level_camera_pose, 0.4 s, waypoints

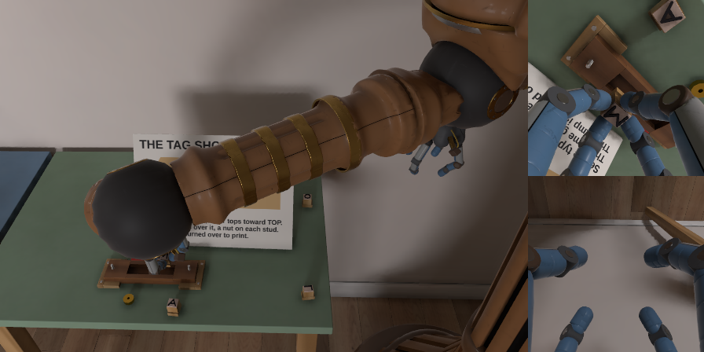R 449 874 1053, -11 99 12, -70 -16 70, 90, tips 0 -55 179, 54 0 179, 0 55 179, -54 0 179. L -268 886 727, 1 98 21, -4 21 -98, 21, tips 0 20 178, 21 0 179, 0 -20 179, -21 0 179. Base. Camera 973, -2 66 75, 100 3 0
R612718513489599512430484570090t500500500i500500500m500500500r500500500 L433722432501598521496521402021t500500500i500500500m500500500r500500500 B500500500

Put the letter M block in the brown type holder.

R612718513489599511430484570090i500500501m500500501r500500501 L433727432501599516497516401005t500497499i493500497m500505498r507500497
